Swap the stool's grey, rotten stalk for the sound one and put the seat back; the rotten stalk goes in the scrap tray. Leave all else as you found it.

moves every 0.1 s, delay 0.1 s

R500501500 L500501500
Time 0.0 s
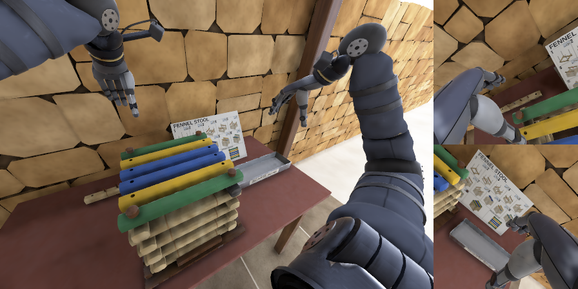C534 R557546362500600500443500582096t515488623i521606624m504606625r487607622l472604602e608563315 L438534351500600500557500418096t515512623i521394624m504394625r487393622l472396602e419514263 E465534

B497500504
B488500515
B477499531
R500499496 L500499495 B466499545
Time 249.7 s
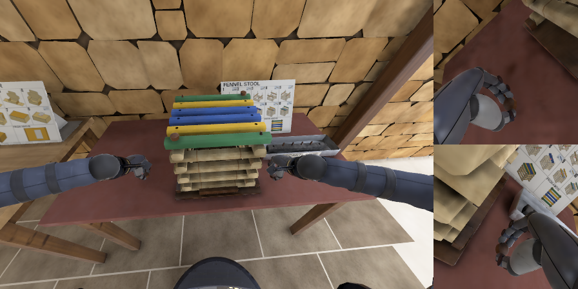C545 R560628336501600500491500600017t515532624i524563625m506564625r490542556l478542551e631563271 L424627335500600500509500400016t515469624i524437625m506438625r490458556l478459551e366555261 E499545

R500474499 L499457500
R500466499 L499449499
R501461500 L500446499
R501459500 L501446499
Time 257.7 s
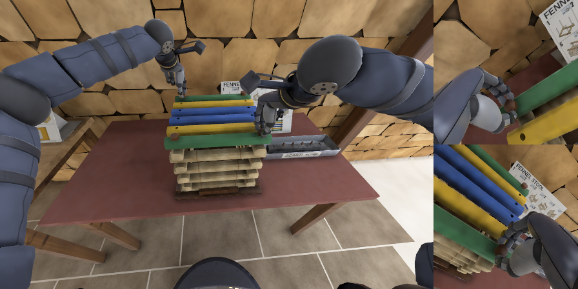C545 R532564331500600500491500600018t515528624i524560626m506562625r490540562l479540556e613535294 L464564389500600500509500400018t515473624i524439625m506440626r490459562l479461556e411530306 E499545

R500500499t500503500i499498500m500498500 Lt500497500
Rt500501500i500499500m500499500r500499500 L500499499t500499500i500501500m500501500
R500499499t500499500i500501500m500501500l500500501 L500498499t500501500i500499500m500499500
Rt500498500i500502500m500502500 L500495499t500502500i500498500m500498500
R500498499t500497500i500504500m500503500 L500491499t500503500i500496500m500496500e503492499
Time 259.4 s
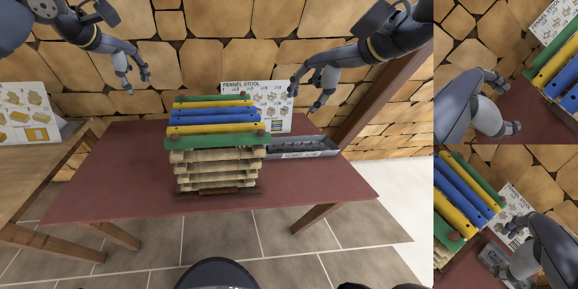C545 R559542335494599510462489592058t515511624i524583625m506584625r491540566l479540559e630541272 L438541353504599512475512404061t515492625i524415626m506415626r490460566l479461560e374531273 E499545

R542491506504486501500t500490500i500510500m500510500 L469493457503512499500t500510500i500490500m500490500
R541491505504487502500t500496500i500503500m500504500 L469493458503512499500t500505500i500495500m500495500
R536492504504488502500t500489500i500510500m500511500 L470493461503511499500t500512499i500488499m500488499
R530494504504490501500t500485498i500510500m500514500 L473493465503510499500t500512498i500489498m500488499
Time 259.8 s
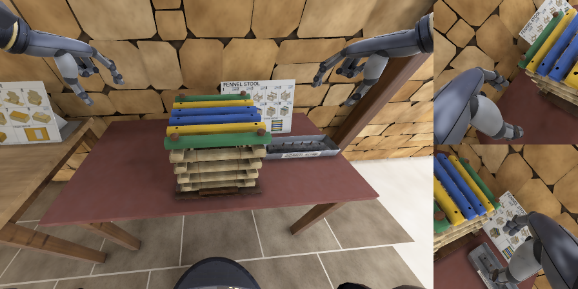C545 R576537338489598514445482581075t515502625i524592626m507592625r491540566l479540559e634544263 L425537335508598516459518411081t515501625i524405626m506405626r490460566l479461560e365539254 E499545

R521496503503493500500 L480496475501507499500
R513499503501496500500i500507499 L487498484500504500500
L494499493500502500500
R501501501 L499500499500501500500
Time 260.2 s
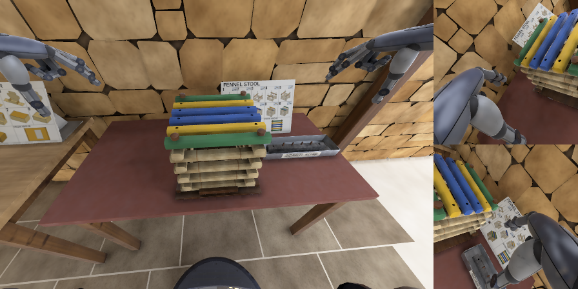C545 R584535340486598516437479575096t515488623i524604625m507606625r491540566l479540559e635545262 L417535325510598518452521415096t515512623i524395624m506394625r490460566l479461560e363543246 E499545

hold
L500502500
hold
hold
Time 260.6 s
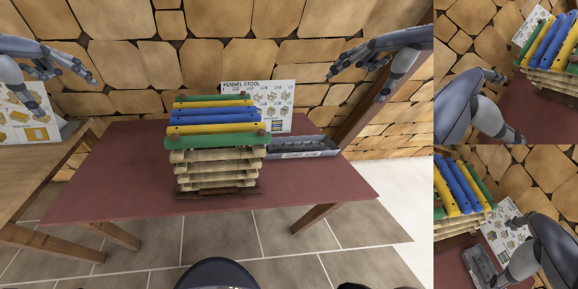C545 R584535339487598516437479575096t515488623i524604625m507606625r491540566l479540559e635545262 L417535325510598518451521415096t515512623i524395624m506394625r490460566l479461560e363543246 E499545

hold
hold
hold
hold
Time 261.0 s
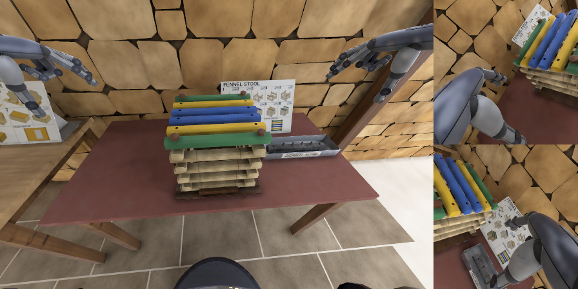C545 R584535339487598516437479575096t515488623i524604625m507606625r491540566l479540559e635545262 L417535325510598518451521415096t515512623i524395624m506394625r490460566l479461560e363543246 E499545

hold
hold
hold
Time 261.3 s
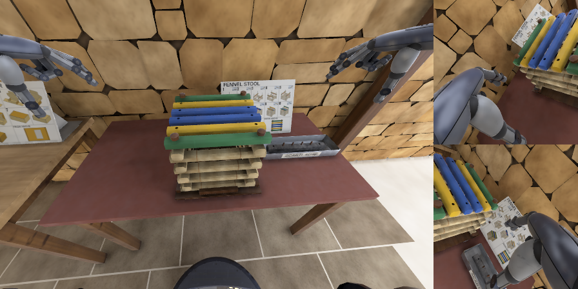C545 R584535339487598516437479575096t515488623i524604625m507606625r491540566l479540559e635545262 L417535325510598518451521415096t515512623i524395624m506394625r490460566l479461560e363543246 E499545

hold
hold
hold
hold
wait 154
done
